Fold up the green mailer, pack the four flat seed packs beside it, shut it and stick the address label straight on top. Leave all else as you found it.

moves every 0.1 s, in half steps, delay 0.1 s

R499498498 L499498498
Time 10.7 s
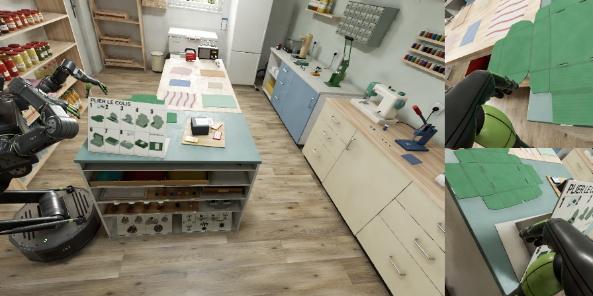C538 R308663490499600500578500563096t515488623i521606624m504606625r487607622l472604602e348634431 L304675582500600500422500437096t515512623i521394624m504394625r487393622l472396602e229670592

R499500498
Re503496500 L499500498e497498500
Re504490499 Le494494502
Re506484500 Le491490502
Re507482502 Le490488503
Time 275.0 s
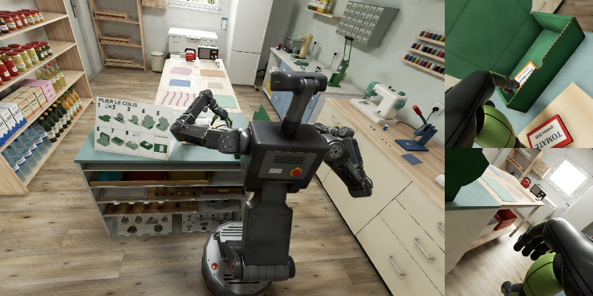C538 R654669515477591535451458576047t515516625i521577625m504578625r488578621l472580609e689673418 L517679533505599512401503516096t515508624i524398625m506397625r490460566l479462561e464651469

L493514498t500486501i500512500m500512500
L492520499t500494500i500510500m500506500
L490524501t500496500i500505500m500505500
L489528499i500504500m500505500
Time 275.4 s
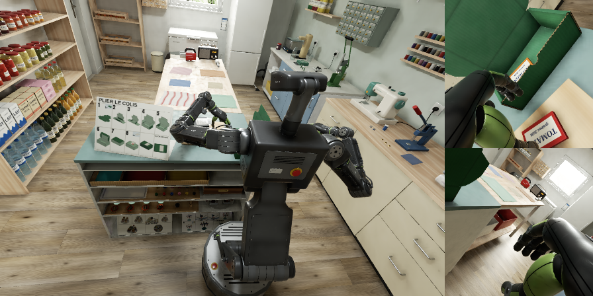C538 R654669515477591535451458576047t515516625i521577625m504578625r488578621l472580609e689673418 L515684533505599512401503516067t515493624i524413625m506410625r490460566l478461560e463653468

L490528498t500496500i500501500m500501500e496504493
L493526498t501490500i500504500m500503500r500500498l501500498
L494524500t501500500i500501500m500502500r500499500l501500500
L496526498t500503500r500500501
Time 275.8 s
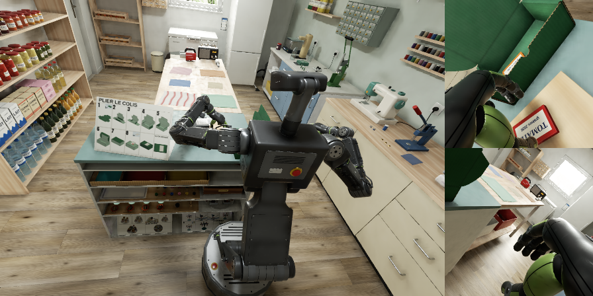C538 R654669515477591535451458576047t515516625i521577625m504578625r488578621l472580609e689673418 L514690533505599512401503516057t515487624i524415625m506414625r490460565l479461559e463654466

L497526500r500500501
L499526498
L497526497
L497526497
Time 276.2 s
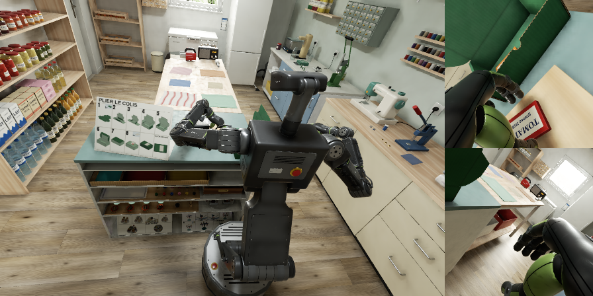C538 R654669515477591535451458576047t515516625i521577625m504578625r488578621l472580609e689673418 L513697533506599512401504516062t515492624i524415625m506414625r490460566l479461560e464656465

L497522500
L499518498
L500512497
hold
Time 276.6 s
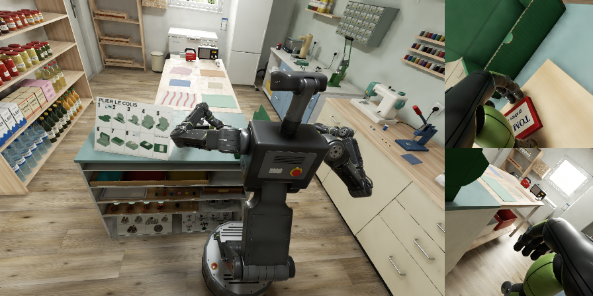C538 R654669515477591535451458576047t515516625i521577625m504578625r488578621l472580609e689673418 L513701533505599512401503516062t515492624i524415625m506414625r490460566l479461560e464658465

L499498498
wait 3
L499500498
Lt500501500
hold
L500502500
hold
hold
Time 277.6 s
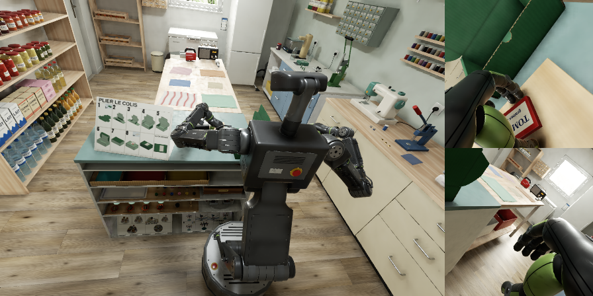C538 R655669515477591535451458576047t515516625i521577625m504578625r488578621l472580609e689673418 L513701533505599512401503516062t516492624i524415625m506414625r490460566l479461560e465658465

Lt499494500i500506500m500506500
Lt499498500i500501500m500501500
Lt500492500i500503500m500502500r500500499l500500499
Lt500487500i499504500m500504500r500500497l500500497
Lt500486499i499505500m500505499l501500497
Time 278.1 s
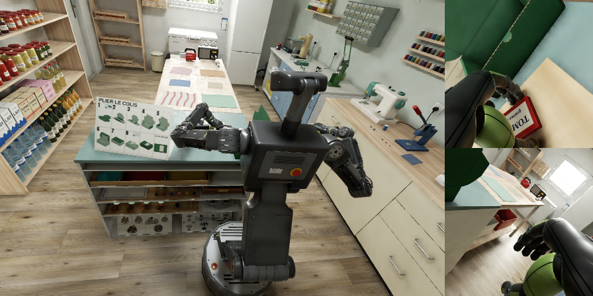C538 R654669515477591535451458576047t515516625i521577625m504578625r488578621l472580609e689673418 L513701533505599512401503516058t516490624i524418625m506417625r490460566l479461559e465658465

Lt500486499i500505500m500505499r500500497l501500497
Lt501488498i500506499m500505499r500500497l501500497
Lm500505499r500500497
Lt501488498m500506499r500500497l500500498
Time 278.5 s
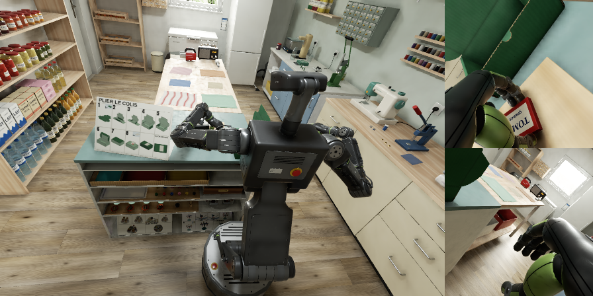C538 R654669515477591535450458576047t515516625i521577625m504578625r488578621l472580609e689673418 L512701534505599512401503516048t515485624i524422625m506421625r490460562l479461556e464658465

Lr500499497l500500498
L502500496m500505500l500500498
Lt501487499r500499498l500499498
hold
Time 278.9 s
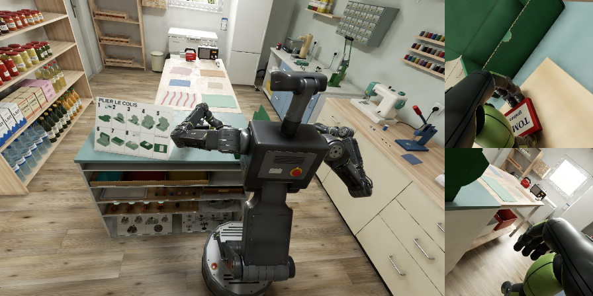C538 R654669515477591535451458576047t515516625i521577625m504578625r488578621l472580609e689673418 L513701533505599512401503516048t515485624i523422625m506422625r490459558l479461553e465658465

hold
L502490496r499499499l500499499
L502478496
L502464499
L501456502i500506500r500499499l500499499
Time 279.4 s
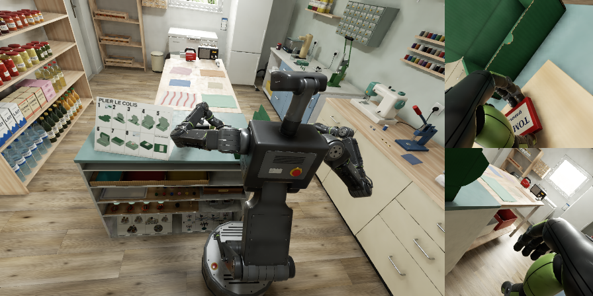C538 R654669515477591535451458576047t515516625i521577625m504578625r488578621l472580609e689673418 L513698533505599512401503516047t515484624i524422625m506422626r490458557l478459551e464657465

L503454500500498500500
L507454496
L515454493500496500500
L522452489500494500500t501488498i499509499m500505499r500499500
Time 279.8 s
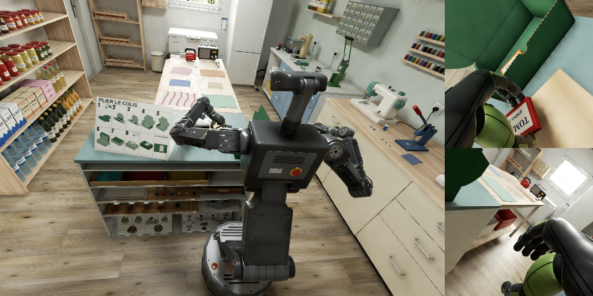C538 R654669515477591535451458576047t515516625i521577625m504578625r488578621l472580609e689673418 L515689533505599512401503515045t515483624i524421626m506424625r490458556l478458551e463654467

L527456482500492500500e493484501
L530462477498492501500
L535472476500494500500
L535482476501494502500
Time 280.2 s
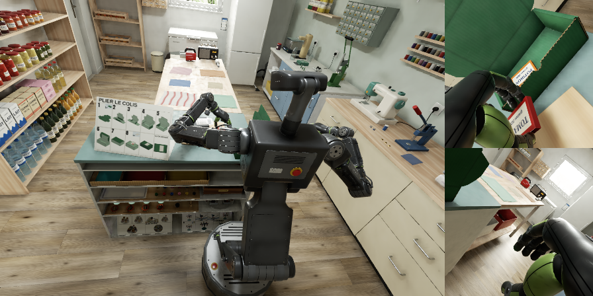C538 R654669515477591535451458576047t515516625i521577625m504578625r488578621l472580609e689673417 L521680529504599512400502509045t515483624i524421626m506424625r490457556l478458550e462651466

L533490471500494500500
L532494470
L532496467500496500500
L535498464500494500500
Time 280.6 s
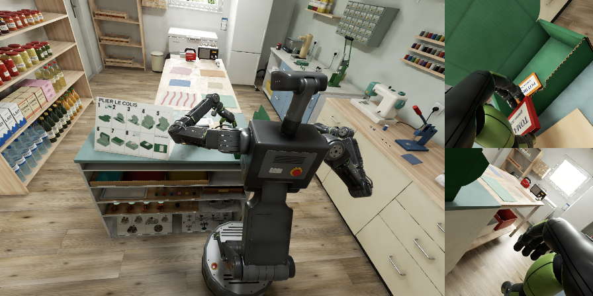C538 R654669515477591535451458576047t515516625i521577625m504578625r488578621l472580609e689673417 L529678524503599513400502506045t515483624i524421626m506424625r490457556l478458550e461652465

L536498462502494499500
L536500462500496497500
L537500460499496498500
L539500459500496500500
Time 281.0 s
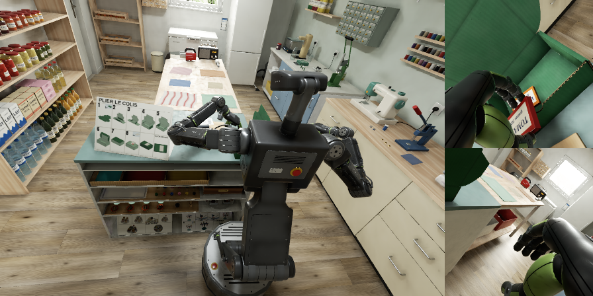C538 R655669515477591535451458576047t515516625i521577625m504578625r488578621l472580609e689673417 L537678516503599513400503502045t515483624i524421626m506424625r490457556l478458550e461654464

L538498462502496499500
L535496464502494499500
L534498466500494500500
L532500470500496500500
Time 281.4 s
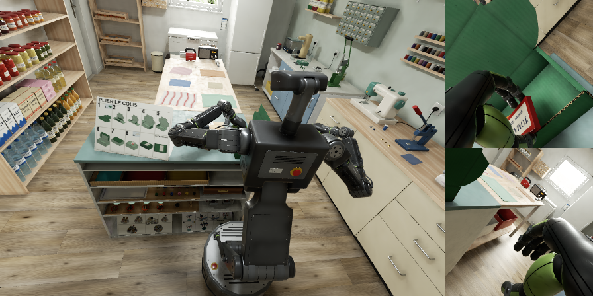C538 R655669515477591535451458576047t515516625i521577625m504578625r488578621l472580609e689673418 L545678508502599514400503497045t515483624i524421626m507424625r490457556l478458550e463656464

L529498475499496498500
L524500479499494498500
L524514482502494499500
L523526483502494499500
